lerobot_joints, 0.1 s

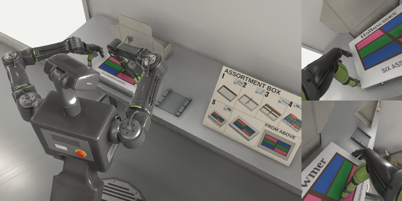R joints 103 2 -112 71 -81 103 -11, 507 -50 47, 11 10 -99, -23 -97 -12, 96, tips 13 -31 114, 26 100 126, 9 99 126, -11 98 121, -28 105 102. L joints 87 50 -88 103 59 -63 48, 559 199 53, 3 3 -100, -98 20 -3, 94, tips 15 7 123, 24 -97 127, 6 -107 125, -10 -41 66, -22 -39 59. Torso joints 382. Base. Camera -622 -560 1329, 60 23 -76, 32 -95 -3
{"right_j1.pos": 103.0, "right_j2.pos": 2.2, "right_j3.pos": -112.1, "right_j4.pos": 71.5, "right_j5.pos": -80.7, "right_j6.pos": 102.8, "right_j7.pos": -10.7, "right_grip.pos": 100, "right_thumb_x.pos": 12.9, "right_thumb_y.pos": -30.8, "right_thumb_z.pos": 113.9, "right_index_x.pos": 26.0, "right_index_y.pos": 99.6, "right_index_z.pos": 125.7, "right_middle_x.pos": 9.5, "right_middle_y.pos": 99.3, "right_middle_z.pos": 125.6, "right_ring_x.pos": -11.0, "right_ring_y.pos": 98.3, "right_ring_z.pos": 121.1, "right_little_x.pos": -28.2, "right_little_y.pos": 104.6, "right_little_z.pos": 102.1, "left_j1.pos": 86.7, "left_j2.pos": 50.2, "left_j3.pos": -88.1, "left_j4.pos": 102.9, "left_j5.pos": 59.0, "left_j6.pos": -62.9, "left_j7.pos": 47.5, "left_grip.pos": 98, "left_thumb_x.pos": 14.9, "left_thumb_y.pos": 7.2, "left_thumb_z.pos": 122.9, "left_index_x.pos": 24.1, "left_index_y.pos": -97.3, "left_index_z.pos": 126.9, "left_middle_x.pos": 6.1, "left_middle_y.pos": -106.8, "left_middle_z.pos": 125.4, "left_ring_x.pos": -10.2, "left_ring_y.pos": -40.6, "left_ring_z.pos": 65.8, "left_little_x.pos": -21.6, "left_little_y.pos": -38.7, "left_little_z.pos": 59.4, "t1.pos": 382.5, "forward.pos": 0.0, "left.pos": 0.0, "turn_left.pos": 0.0}

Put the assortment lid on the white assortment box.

{"right_j1.pos": 102.6, "right_j2.pos": 1.8, "right_j3.pos": -112.8, "right_j4.pos": 71.9, "right_j5.pos": -81.8, "right_j6.pos": 101.8, "right_j7.pos": -9.5, "right_grip.pos": 100, "right_thumb_x.pos": 12.9, "right_thumb_y.pos": -31.3, "right_thumb_z.pos": 113.6, "right_index_x.pos": 22.0, "right_index_y.pos": 86.6, "right_index_z.pos": 127.6, "right_middle_x.pos": 3.5, "right_middle_y.pos": 87.3, "right_middle_z.pos": 127.6, "right_ring_x.pos": -11.0, "right_ring_y.pos": 92.1, "right_ring_z.pos": 121.9, "right_little_x.pos": -28.2, "right_little_y.pos": 104.3, "right_little_z.pos": 102.2, "left_j1.pos": 84.9, "left_j2.pos": 50.6, "left_j3.pos": -88.1, "left_j4.pos": 103.2, "left_j5.pos": 58.0, "left_j6.pos": -60.0, "left_j7.pos": 47.4, "left_grip.pos": 97, "left_thumb_x.pos": 14.9, "left_thumb_y.pos": 8.2, "left_thumb_z.pos": 122.9, "left_index_x.pos": 28.1, "left_index_y.pos": -97.4, "left_index_z.pos": 125.9, "left_middle_x.pos": 6.1, "left_middle_y.pos": -106.9, "left_middle_z.pos": 125.4, "left_ring_x.pos": -10.2, "left_ring_y.pos": -40.7, "left_ring_z.pos": 65.4, "left_little_x.pos": -21.3, "left_little_y.pos": -38.6, "left_little_z.pos": 59.4, "t1.pos": 382.5, "forward.pos": 0.0, "left.pos": 0.1, "turn_left.pos": 0.0}
